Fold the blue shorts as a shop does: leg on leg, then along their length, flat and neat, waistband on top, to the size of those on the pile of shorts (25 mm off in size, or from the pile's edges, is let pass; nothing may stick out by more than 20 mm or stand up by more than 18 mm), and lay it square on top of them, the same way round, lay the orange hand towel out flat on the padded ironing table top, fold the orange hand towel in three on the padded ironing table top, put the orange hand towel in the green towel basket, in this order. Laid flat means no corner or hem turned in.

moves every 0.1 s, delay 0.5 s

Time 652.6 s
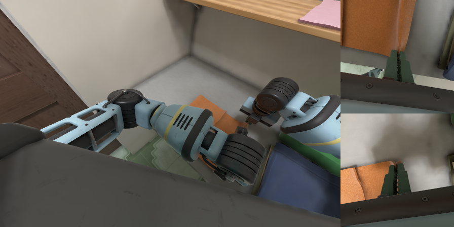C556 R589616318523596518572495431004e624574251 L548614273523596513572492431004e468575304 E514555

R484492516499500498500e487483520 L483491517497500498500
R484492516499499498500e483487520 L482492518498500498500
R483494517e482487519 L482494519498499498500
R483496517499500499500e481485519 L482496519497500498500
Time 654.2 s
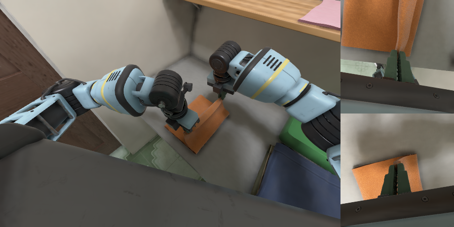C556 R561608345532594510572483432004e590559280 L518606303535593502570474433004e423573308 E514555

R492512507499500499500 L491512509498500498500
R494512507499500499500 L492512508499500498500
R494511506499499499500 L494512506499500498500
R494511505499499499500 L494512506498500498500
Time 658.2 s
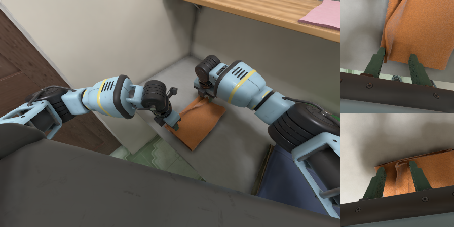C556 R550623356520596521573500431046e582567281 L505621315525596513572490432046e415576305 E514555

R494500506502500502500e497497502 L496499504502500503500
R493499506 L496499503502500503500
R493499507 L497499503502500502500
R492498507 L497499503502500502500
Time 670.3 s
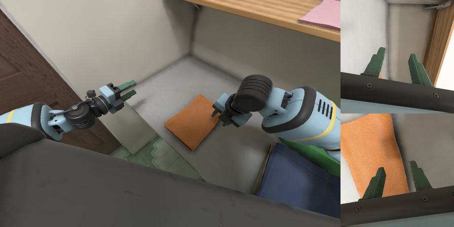C556 R554612315497597525571519432047e618572259 L466591343563512577523403496046e366570261 E514555

hold
Le501504498
Le502512493
Le503517490
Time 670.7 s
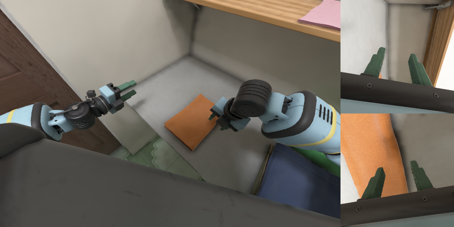C556 R551613312495597525571521433050e618573258 L466591343563511577523403496046e366570261 E514555

Le504519490
L501500500e505519490
Le506519490
Le506518490
R500501499 Le507518490
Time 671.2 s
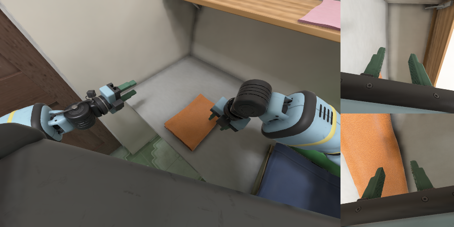C556 R551613312495597524571521433050e618573258 L466591343563512577523403496046e367574259 E514555

Le507518490
Le508518490
Le509518490
Le510518491
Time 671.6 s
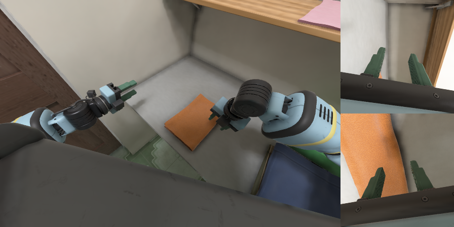C556 R551613312495597524571521433050e618573258 L466591344563512577523403496046e370582254 E514555

Le511518491
Le512519490
Le514520490
Le516521490
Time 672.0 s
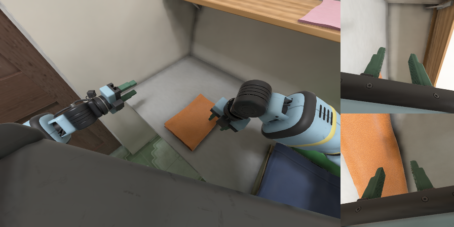C556 R551613312495597524571521433050e618573258 L466591344563512577523403496046e373590250 E514555

L501499500e518521489
Le522523489
Le525524489
Le529525488
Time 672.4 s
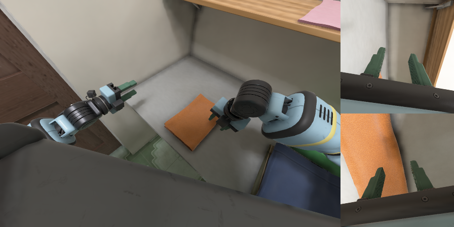C556 R551613312495597524571521433050e618573258 L465591344563512577523403496046e378598246 E514555

L500500500500501500500e533525489
Le538526489
L501500500e542524491
L501499500e529515494
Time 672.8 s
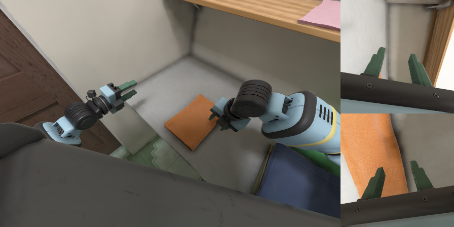C556 R551613312495597524571521433050e618573258 L466591344563512577523403496046e388608242 E514555

hold
hold
R498504502
R496507503499500500500
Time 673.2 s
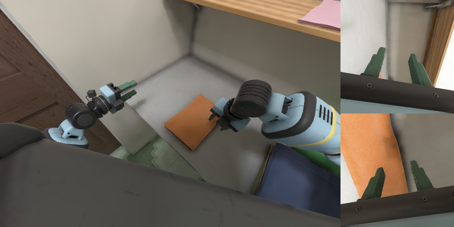C556 R551613312495597524571521433050e618573258 L465591344563512576523403496046e404619237 E514555

R495510504499500499500 L500500500
R495511504499500499497
R496511504
R496511504499500499500
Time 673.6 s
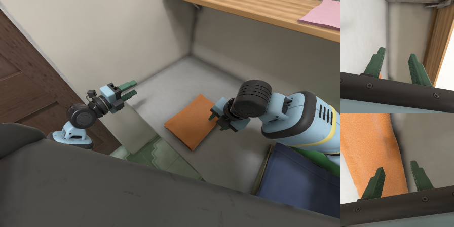C556 R551613312495597525571521433050e618573258 L466591344563512577523403496046e407620237 E514555

R496512503
R497512502
R499511501500500499500
R499510500
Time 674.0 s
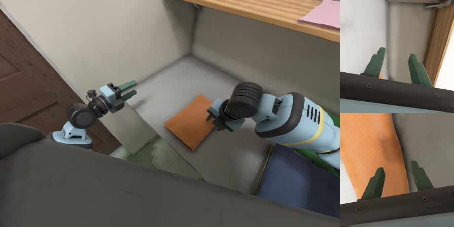C556 R549617314496597523571519433047e615575260 L466591344563512577523403496046e407620237 E514555

R499509500
R500508501
R501506500
R501505500
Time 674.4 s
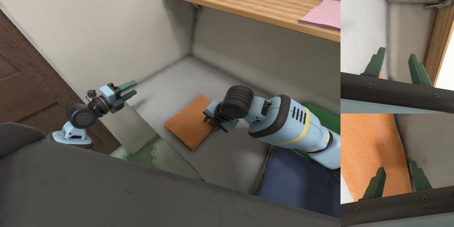C556 R548623315497598522571517432047e613577261 L466591344563512577523403496046e407620237 E514555

R500503500
hold
hold
R500501500
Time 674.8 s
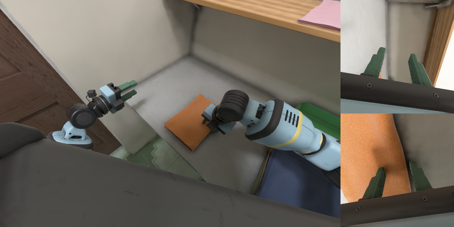C556 R548626315497598522572517432047e612579260 L466591344563512577523403496046e407620237 E514555

R500503500
R500505500500500501500
R500506500
R501506500
hold
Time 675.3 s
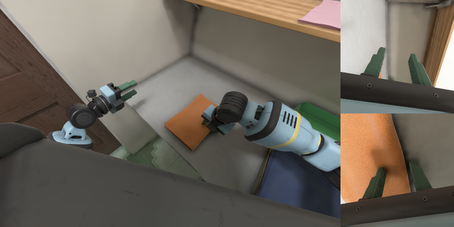C556 R548627315497598522572517432047e612579260 L466591344563512577523403496046e407620237 E514555

R501505500
hold
R500504500
hold
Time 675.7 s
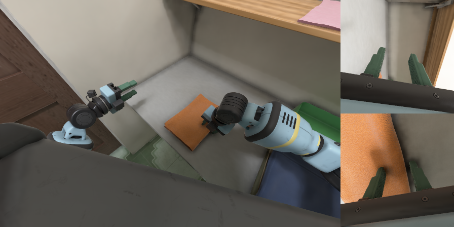C556 R548628315497597522571518432047e612580260 L466591344563512577523403496046e407620237 E514555

R500503500500500500495
R500503500501500501500
R499503501502500502490
R498503502503500503500
R497503503504500504494
R496504504504500504500
R497503503504500504492
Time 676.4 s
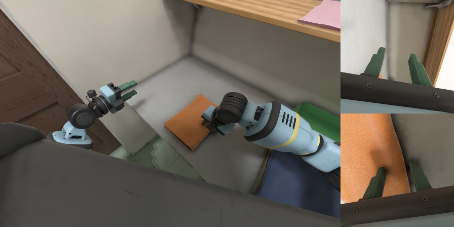C556 R548628315497598522571517432042e613580259 L466591344563512577523403496046e407620237 E514555

R496503504505500506500
R497502504506500506496
R496503505507500507500
R497502504508500508494
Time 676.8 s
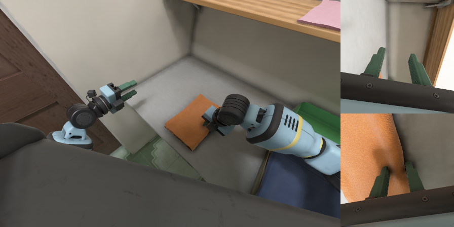C556 R547628316493596526571523433032e614581258 L466591344563512577523403496046e407620237 E514555

R497502504508500508500
R497502504507500507491
R497502504506500507500
R498502503506501506493
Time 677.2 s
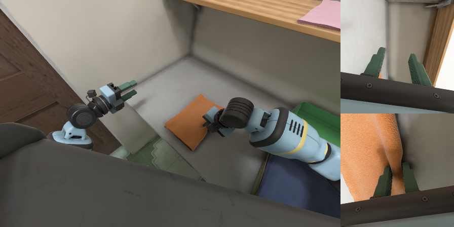C556 R546628316486594532569533435021e617582254 L466591344563512577523403496046e407620237 E514555

R498502503504501504493
R498502502503500503493
hold
hold
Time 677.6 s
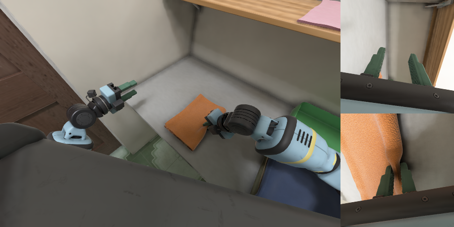C556 R545628317476588541564546439015e620584248 L466591344563512577523403496046e407620237 E514555

R499502502
hold
hold
R499499502
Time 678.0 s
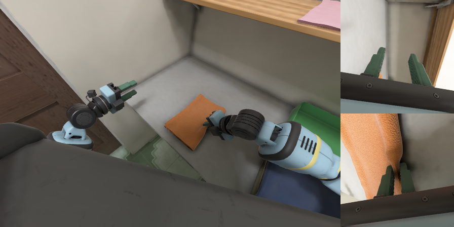C556 R545628317471584546561553442013e621585245 L466591344563512577523403496046e407620237 E514555

R498496503
R498494503
R499492502
R499491501
R498491501499499500500
R498490502
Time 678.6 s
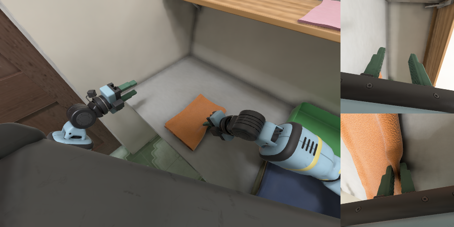C556 R545627318471584546561553442013e621585245 L466591344563512577523403496046e407620237 E514555

R499489503
R498489503
R498488503500501500500
R498486504501502500500
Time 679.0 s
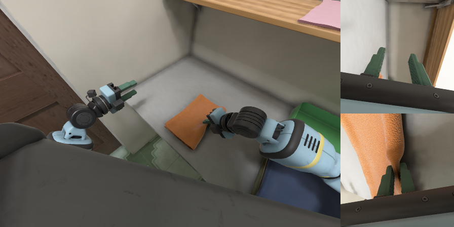C556 R544623318471584546562553442013e621584247 L466591344563512577523403496046e407620237 E514555

R497484504501502500500
R497483505501503500500
R498481507502504500500
R499480509503505501500
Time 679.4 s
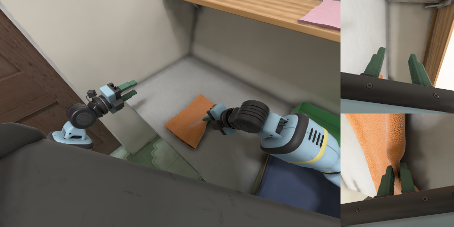C556 R543618320471584546561553442013e621582250 L466591344563512577523403496046e407620237 E514555

R499479509503506501500
R498478510504506501500
R498479510504507501500
R500480510504508502500
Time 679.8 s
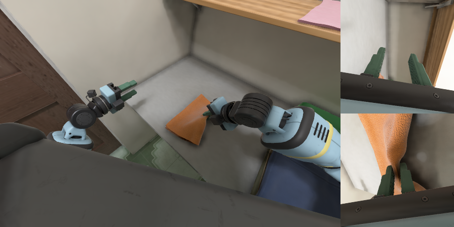C556 R542611322473583549559555440013e619580253 L466591344563512577523403496046e407620237 E514555

R501481510505509502500
R501485509506510501500
R502487509506511501500
R503488509506511502500
